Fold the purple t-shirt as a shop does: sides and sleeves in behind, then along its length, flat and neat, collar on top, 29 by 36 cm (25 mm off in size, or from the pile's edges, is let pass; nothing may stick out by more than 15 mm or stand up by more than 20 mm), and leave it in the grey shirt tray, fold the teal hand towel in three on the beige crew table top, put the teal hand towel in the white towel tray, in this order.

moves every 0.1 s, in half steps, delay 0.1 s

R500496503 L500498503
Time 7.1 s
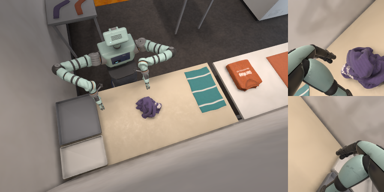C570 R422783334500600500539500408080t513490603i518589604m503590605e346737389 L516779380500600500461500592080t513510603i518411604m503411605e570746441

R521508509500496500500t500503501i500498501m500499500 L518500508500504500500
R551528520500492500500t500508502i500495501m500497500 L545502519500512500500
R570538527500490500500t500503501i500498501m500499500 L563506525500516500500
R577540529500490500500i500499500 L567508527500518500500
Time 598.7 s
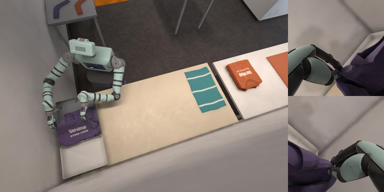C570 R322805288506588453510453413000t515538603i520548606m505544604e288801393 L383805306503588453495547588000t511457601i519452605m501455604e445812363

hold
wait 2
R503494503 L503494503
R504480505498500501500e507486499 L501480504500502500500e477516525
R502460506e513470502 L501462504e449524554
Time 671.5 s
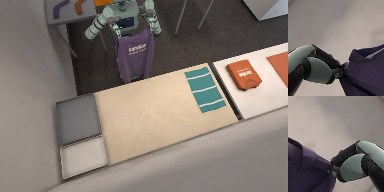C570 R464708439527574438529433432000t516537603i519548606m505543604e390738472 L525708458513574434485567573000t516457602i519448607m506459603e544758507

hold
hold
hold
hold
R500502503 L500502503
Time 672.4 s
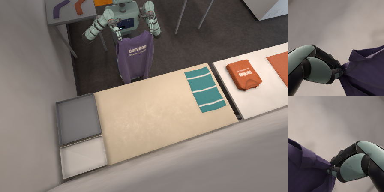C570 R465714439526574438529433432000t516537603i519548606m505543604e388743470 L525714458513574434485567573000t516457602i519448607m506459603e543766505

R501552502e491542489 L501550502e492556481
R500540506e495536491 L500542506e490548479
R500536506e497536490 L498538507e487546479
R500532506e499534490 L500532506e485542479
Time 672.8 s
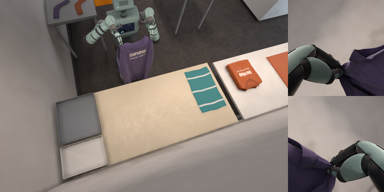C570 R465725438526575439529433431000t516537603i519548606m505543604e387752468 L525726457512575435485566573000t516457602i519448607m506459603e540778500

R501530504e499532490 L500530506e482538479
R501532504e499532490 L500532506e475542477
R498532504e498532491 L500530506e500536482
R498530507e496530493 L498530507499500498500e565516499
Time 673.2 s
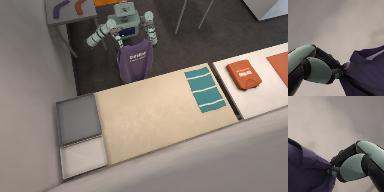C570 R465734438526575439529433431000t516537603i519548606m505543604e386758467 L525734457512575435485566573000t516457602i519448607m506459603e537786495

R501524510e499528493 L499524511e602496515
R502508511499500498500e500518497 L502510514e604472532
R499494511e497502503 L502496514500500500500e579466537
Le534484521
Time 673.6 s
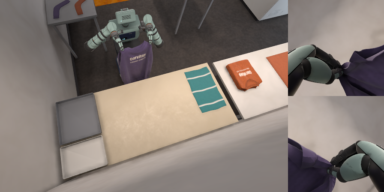C570 R465738439527574438529433432000t516537603i519548606m505543604e385761467 L525738457514574435485567573000t516457602i519448607m506459603e557781501

hold
hold
hold
hold
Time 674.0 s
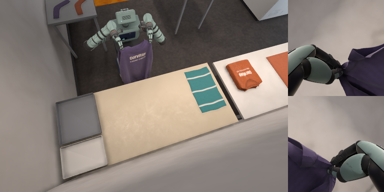C570 R464738439527574438529433432000t516537603i519548606m505543604e385761467 L525738459514574434485567573000t516457602i519448607m506459603e558780502

hold
hold
R500496506
R500510503 L498512504e512510505
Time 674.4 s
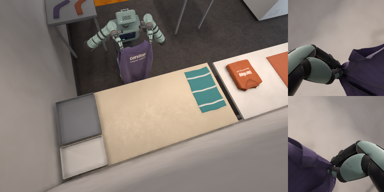C570 R464738439527574438529433432000t516537603i519548606m505543604e385761467 L525738458513574434485567573000t516457602i519448607m506459603e558780502

R501540502504500502500 L500540503504500502500e534516518
R503560503505500503500 L501560502505500503500e547522528
R503564503505500503500 L501564502507500502500e550520534
R501564502508500503500 L501564504507500502500e540522529
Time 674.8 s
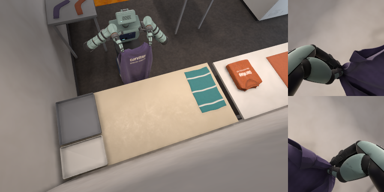C570 R465748439526576440530435430000t516537603i519548606m505543604e382765466 L525748458513576436484565574000t516457602i519448607m506459603e568783508

R500564503508500503500 L501562504507502502500
R500564503508500503500 L500562500508502501500
R500560500507500502500 L500562500508500501500
R500560500505498503500 L500562500508500503500
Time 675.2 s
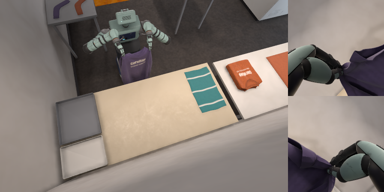C570 R465765439524580445531440426000t516537603i519548606m505543604e379771465 L525765458512580441484560578000t516457602i519448607m506459603e573791512

R501560502507498505500 L501560502507500502500e504550505
R501560502508500503500 L501558502507500502500e503552503
R503560500507500502500 L500558500507500502500e502548506
R502560499507500502500 L500560500508500501500e502548509
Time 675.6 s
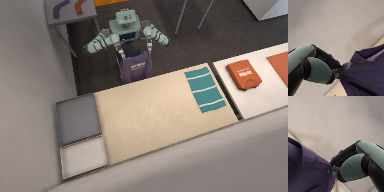C570 R465777439522583448533444424000t516537603i519548606m505543604e377777464 L526777458510583445483556581000t516457602i519448607m506459603e574801513

R500556500505500503500 L500558500508500501500
R500556500505500503500 L500556500507500502500
R501556502508500503500 L500556500507500502500
R502556499508500503500 L500556497507500502500
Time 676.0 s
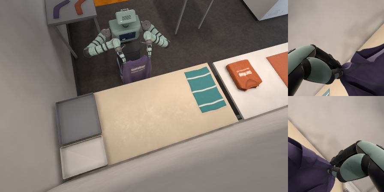C570 R465791438521585452534448422000t516537603i519548606m505543604e376782463 L526791457509586449483552584000t516457602i519448607m506459603e575811516

R502558496507500502500 L500558497507500502500
R502558496505502503500 L502558496508500501500e495550512
R502560493505502503500 L502558493508498501500e490554513
R504560489507500502500 L502560490507498502500e486558515
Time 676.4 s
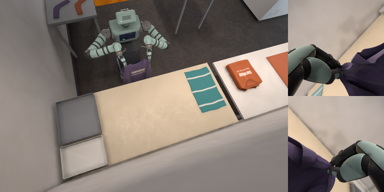C570 R466805437518588457534453419000t516537603i519548606m505543604e377790462 L526805456508589454482546587000t516457602i519448607m506459603e574821519

R505558488507500502500 L504558489506498500500
R505556488507500502500 L504556486506500500500
R505550485505500503500 L504552483507500502500
R506546482507502505500 L506546482507498502500
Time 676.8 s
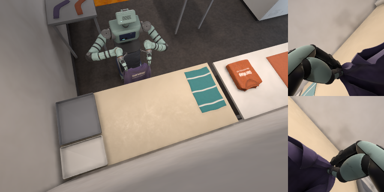C570 R467819434517591462535458416000t516537603i519548606m505543604e377798461 L527819452508591459481542589000t516457602i519448607m506459603e573830523

R504538480507502502500 L506538482507498502500
R507532481506500500500 L506532479506500500500
R507528478504500502500 L506528476504500502500
R508524472 L509524474503500500500
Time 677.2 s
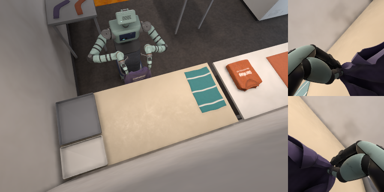C570 R468828429514593466535463414000t516537603i519548606m505543604e379802461 L528828447507593464480537591000t516457602i519448607m506459603e572833524

R511522467503500500500 L511522467503500500500
R512520461503502500500 L512520461
R513520457501502502500 L513520457501498502500
R515518453501500502500 L515518453503498500500
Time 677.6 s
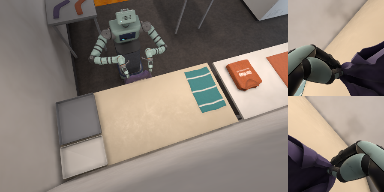C570 R471834420513594468535465413000t516537603i519548606m505543604e383806460 L531834439507594466479535592000t516457602i519448607m506459603e571833523

R515514447503500500500 L515514447503500500500
R516512444e529502491 L517512443
R517510440500500500500 L519510442501500502500
R519506436501500502500 L518504438501498502500
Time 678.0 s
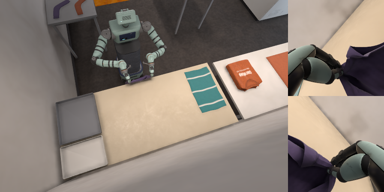C570 R475839406512595470535468412000t516537603i519548606m505543604e389807458 L536839425507595469479532592000t516457602i519448607m506459603e568831518

R519500436 L518502435501498502500
R515498447502502499500 L515498447
R508496475 L509496477
L500494497499500498500
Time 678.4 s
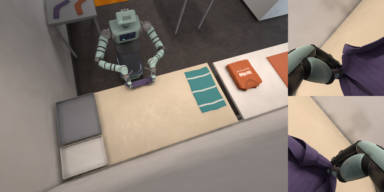C570 R479840395511595472534470411000t516537603i519548606m505543604e396807457 L539840414506595470478530593000t516457602i519448607m506459603e564827513

hold
hold
hold
R500498500
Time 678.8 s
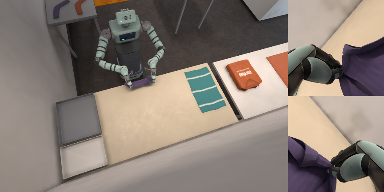C570 R479839395511595472534469411000t516537603i519548606m505543604e396807457 L539839414507595470478531593000t516457602i519448607m506459603e564827512

R500498497 L502498499
L499496498
hold
hold
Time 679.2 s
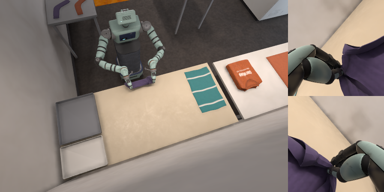C570 R479840395511595472534469411000t516537603i519548606m505543604e396807457 L539840413507595470478531593000t516457602i519448607m506459603e563827512

hold
hold
hold
hold
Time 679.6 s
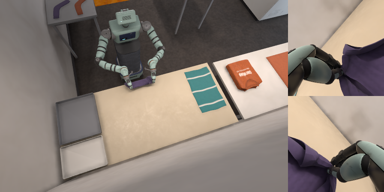C570 R479840395511595472534469411000t516537603i519548606m505543604e396807457 L539839413507595470478531593000t516457602i519448607m506459603e563827512

hold
hold
hold
hold
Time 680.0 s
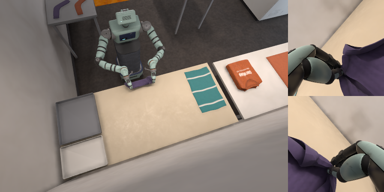C570 R479840395511595472534469411000t516537603i519548606m505543604e396807457 L539839413507595470478531593000t516457602i519448607m506459603e563827512

hold
hold
hold
hold
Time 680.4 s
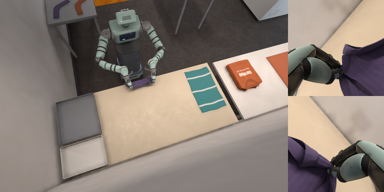C570 R479840395511595472534469411000t516537603i519548606m505543604e396807457 L539839413507595470478531593000t516457602i519448607m506459603e563827512

hold
hold
hold
hold
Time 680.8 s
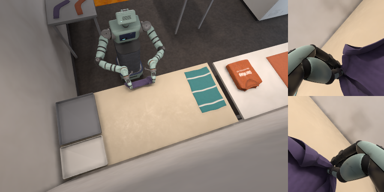C570 R479840395511595472534469411000t516537603i519548606m505543604e396807457 L539839413507595470478531593000t516457602i519448607m506459603e563827512

hold
hold
hold
hold
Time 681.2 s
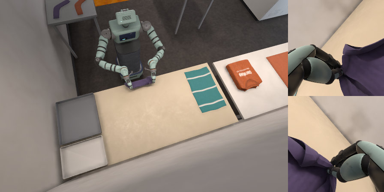C570 R479840395511595472534469411000t516537603i519548606m505543604e396807457 L539839413507595470478531593000t516457602i519448607m506459603e563827512

hold
hold
hold
hold
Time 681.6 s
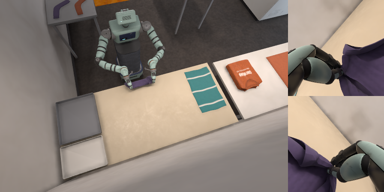C570 R479840395511595472534469411000t516537603i519548606m505543604e396807457 L539839413507595470478531593000t516457602i519448607m506459603e563827512

hold
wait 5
B501500500
B506500500
L501498502 B514500500
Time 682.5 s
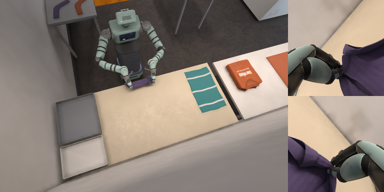C570 R479839394511595471534469411000t516537603i519548606m505543604e396807456 L539839413507595470478531592000t516457602i519448607m506459603e564827511

B522500500
B529500499
B536500499
B542500499
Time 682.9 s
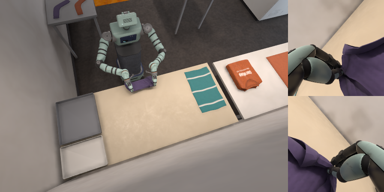C570 R482840382511595472534469411000t516537603i519548606m505543604e400807444 L543840400507595470478531593000t516457602i519448607m506459603e567827499

B547499499
B552499499
B555500499
B557500499
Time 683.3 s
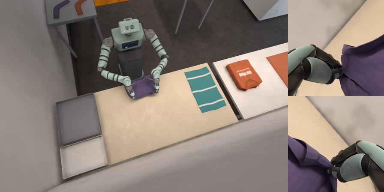C570 R488840360511595472534469411000t516537603i519548606m505543604e406807422 L549840378507595470478531593000t516457602i519448607m506459603e574827477

B558500499
B558500499
B557500499
B554499499
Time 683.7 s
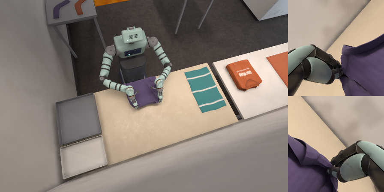C570 R496840335511595472534469411000t516537603i519548606m505543604e414807398 L556840353506595470479531593000t516457602i519448607m506459603e581827452

B550499499
B546500499
B541500499
B534500499
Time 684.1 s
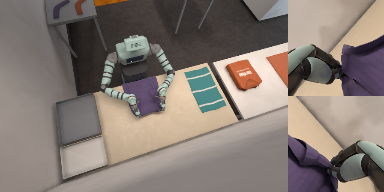C570 R502840313511595472533470411000t516537603i519548606m505543604e419807378 L562840331506595470479531593000t516457602i519448607m506459603e587827432

B526500500
B519500500
B512500500
hold
